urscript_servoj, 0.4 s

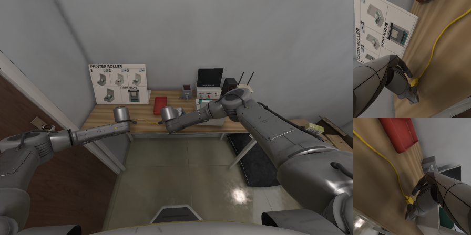R joints 74 20 -106 80 39 -84 89, 688 -80 866, -3 -53 -85, 100 -5 0, 15, tips 16 29 122, 18 73 124, 6 47 80, -11 43 71. L joints 47 49 -76 88 14 -71 61, 705 363 866, 0 53 -85, -100 0 0, 15, tips 16 -29 122, 18 -73 124, 6 -47 80, -11 -43 71. Torso joints 825. Base. Head -3 48. Camera 136 -2 1521, 66 -4 -75, -5 -100 0
servoj([1.2900, 0.3424, -1.8504, 1.4043, 0.6758, -1.4717, 1.5474]) # right
rq_move(218) # right
set_thumb([0.016, 0.029, 0.122]) # right
set_index([0.018, 0.073, 0.124]) # right
set_middle([0.006, 0.047, 0.080]) # right
set_ring([-0.011, 0.043, 0.071]) # right
servoj([0.8212, 0.8543, -1.3180, 1.5342, 0.2477, -1.2430, 1.0582]) # left
rq_move(218) # left
set_thumb([0.016, -0.029, 0.122]) # left
set_index([0.018, -0.073, 0.124]) # left
set_middle([0.006, -0.047, 0.080]) # left
set_ring([-0.011, -0.043, 0.071]) # left
set_torso([0.825])
set_base([0.000, 0.000, 0.0000])
set_head([-0.0521, 0.8378])

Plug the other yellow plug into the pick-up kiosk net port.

servoj([1.2796, 0.3349, -1.8646, 1.3836, 0.6679, -1.4525, 1.5543]) # right
set_thumb([0.016, 0.030, 0.122]) # right
set_middle([0.006, 0.048, 0.080]) # right
set_ring([-0.011, 0.043, 0.072]) # right
servoj([0.8213, 0.8486, -1.3391, 1.5121, 0.2407, -1.2220, 1.0759]) # left
rq_move(219) # left
set_index([0.017, -0.072, 0.123]) # left
set_middle([0.007, -0.047, 0.079]) # left
set_torso([0.826])
